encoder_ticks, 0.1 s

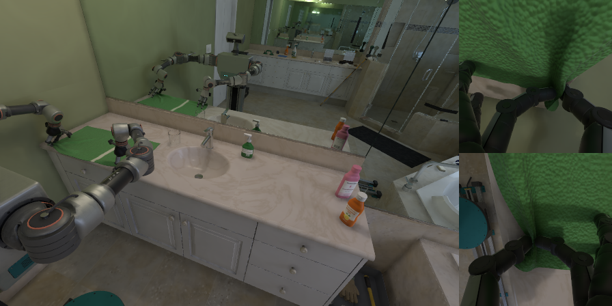R joints 83 -3 -91 48 -89 77 -129, 616 110 18, 1 17 -98, 100 0 1, 1, tips 0 -12 143, 23 78 145, 0 6 142, -23 87 141. L joints 98 56 -118 55 -99 75 -166, 613 647 19, 0 42 -91, -98 -18 -8, 0, tips 0 35 144, 23 -79 144, 0 18 135, -23 -77 145. Torso joints 699. Base. Camera -76 -743 795, 78 25 -57, 35 -93 7
2996,2011,1015,2595,1039,2928,577,1,0,-12,143,23,78,145,0,6,142,-23,87,141,3166,2689,704,2677,920,2904,155,0,0,35,144,23,-79,144,0,18,135,-23,-77,145,699,0,0,2048

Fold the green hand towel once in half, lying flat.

2994,2005,1015,2581,1040,2928,568,0,0,12,129,23,78,145,0,-25,122,-23,87,141,3158,2683,707,2665,921,2889,154,0,0,3,134,23,-78,145,0,33,121,-23,-77,145,699,0,0,2048
